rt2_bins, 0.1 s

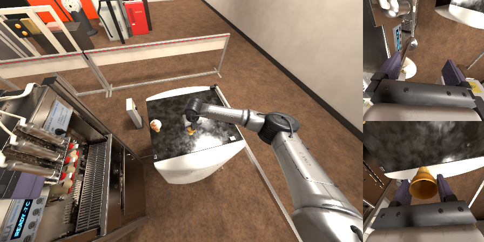R 553 -158 1193, 0 0 -100, 0 -100 0, 57. L 315 305 1537, 0 0 -100, 0 -100 0, 94. Head -14 57. Camera 228 -17 1802, 52 -13 -84, -25 -97 0

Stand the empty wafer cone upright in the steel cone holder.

0 128 128 134 128 128 128 103 128 128 133 128 128 128 0 128 128
